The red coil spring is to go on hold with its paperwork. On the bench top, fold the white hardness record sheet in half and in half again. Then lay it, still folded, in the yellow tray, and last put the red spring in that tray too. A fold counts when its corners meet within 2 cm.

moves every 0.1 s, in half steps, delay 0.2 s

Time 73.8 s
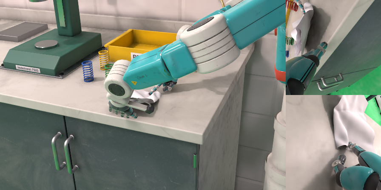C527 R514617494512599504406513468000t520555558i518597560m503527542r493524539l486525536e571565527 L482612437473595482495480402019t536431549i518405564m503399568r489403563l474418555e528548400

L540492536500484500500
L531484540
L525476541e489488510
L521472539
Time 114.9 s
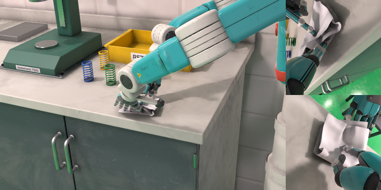C527 R502612480516598513425521437000t521555558i518591568m503527542r493524539l486525536e555557509 L483614448469594483500482402019t537431549i518406565m502399568r489403563l474418555e524548407

R498512500
R498516500 L504506497m501502502
R500518502 Li504503503
L501498496m503502501
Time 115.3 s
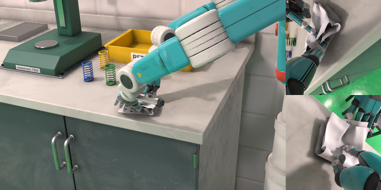C527 R502614480516598513425520437000t521555558i519592568m503527542r493524539l486525536e555558505 L483614448469594483500482402018t537431549i518407565m501401570r489403563l474418555e524548407

L499490492i504502502m504501500
L490490475m504500498
L484490462i502500500m504498497
R508504501 L485484456i500499499m501497496
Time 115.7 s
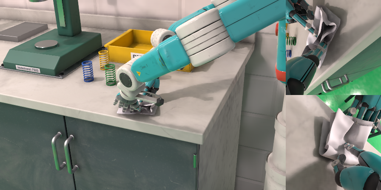C527 R501615480515598512425519437000t521555557i520595563m503527542r493524539l486525536e555558504 L482613446470593481500480402016t537431549i521409567m503403572r489403563l474418555e524548406

L488478461500500500500i497497497m499496495
L493468471i496497497
L497462482
L501472494e499482494
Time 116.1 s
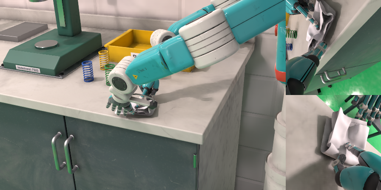C527 R501615480515598512425519437000t521555557i518596562m503527542r493524539l486525536e555558504 L479609438470593481500480402018t537431549i519406565m503401570r489403563l474418555e526546402

hold
L502496502
hold
hold
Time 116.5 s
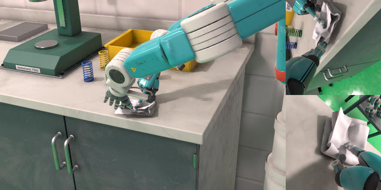C527 R501615480515598512425519437000t521555557i518596562m503527542r493524539l486525536e555558504 L478605437470593481500480402018t537431549i518406564m503401570r489403563l474418555e526544401

L525496494
L547494492
L565494504
L570498519
L558516531
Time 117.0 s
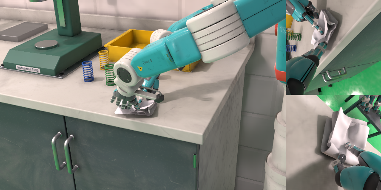C527 R501615480515598512425519437000t521555557i518596562m503527542r493524539l486525536e555558504 L486605436470593481500480402018t537431549i518406564m503401570r489403563l474418555e529541395

L540532534
L522536525
L512532512
L507528503
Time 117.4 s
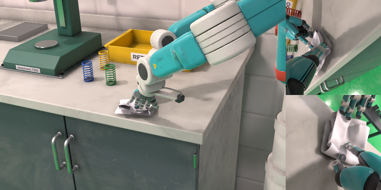C527 R501615480515598512425519437000t521555557i518596562m503527542r493524539l486525536e555558504 L494610442470593481500480402018t537431549i518406564m503401570r489403563l474418555e529543396

L505524503
L502516502m500498497
R507500503 Li503502503m501498497
R504492501 L502506502i504503503
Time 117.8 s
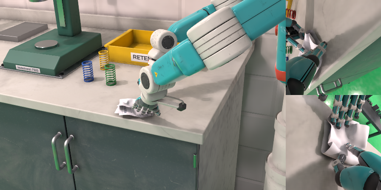C527 R501615480515598512425519437000t521555557i517596562m503527542r493524539l486525536e555558504 L495614442470594482500481402020t537431549i515403561m501400569r489403563l474418555e529545398

R504482501 Li505504504m503499498
R505466503
R507452505 Li505505505m503499498
R514448512 Li505505506m502500498
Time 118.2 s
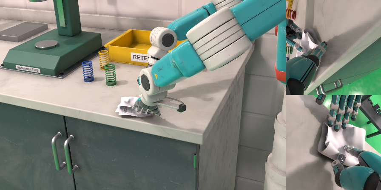C527 R501612480516598513425521437000t521554558i517592568m503527542r493524539l486525536e555557507 L495614443470594483500482402021t537431549i516403561m502398567r489403563l474418555e529545398

R519454515 Lm502500498
R514472512 Li504505506m502500497
R509488505 Li504505506m502499497
Li504506506m502500497
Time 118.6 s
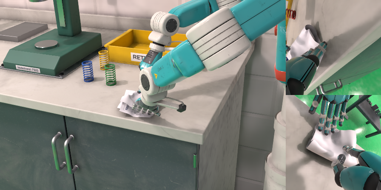C527 R503603483516598513425521438000t521555558i517591568m503527542r493524539l486525536e556554515 L495615443470594482500482402021t537431549i517404562m503397565r489403563l474418555e529545398

Li504506507
L504498501500500500500i504507507m499501502
Lm498502504
Li504507506
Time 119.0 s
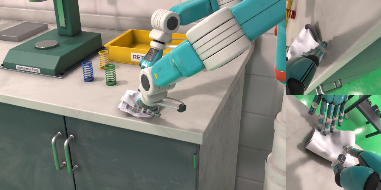C527 R503603483516598513425521438000t521555558i517591568m503527542r493524539l486525536e556554515 L495614443470594483500482402021t537431549i518404563m504397563r489403563l474418555e529545397

Lm499502503
Lm500501502
hold
Li502505505
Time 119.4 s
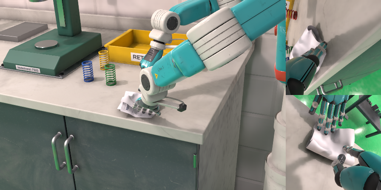C527 R503603483516598513425521438000t521555558i517591568m503527542r493524539l486525536e556554515 L495614443470594483500483402019t537431549i519406564m503399567r489403563l474418555e529545397

L502504498492502501500
R506498501 L502506498490502502500i502504505
Li502505506
L502506498494500501500
Li502505506
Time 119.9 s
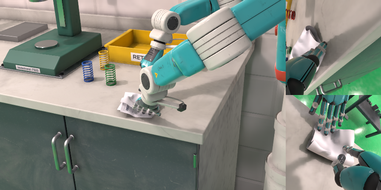C527 R503603483516598513425521438000t521555558i517591568m503527542r493524539l486525536e556554515 L495614443469593482500481402021t537431549i518404563m502398566r489403563l474418555e529545398

hold
Lm502502503
Lm502503503
Li502506506m502503504
R505498503
Lm503504504
Li502508507m503504505
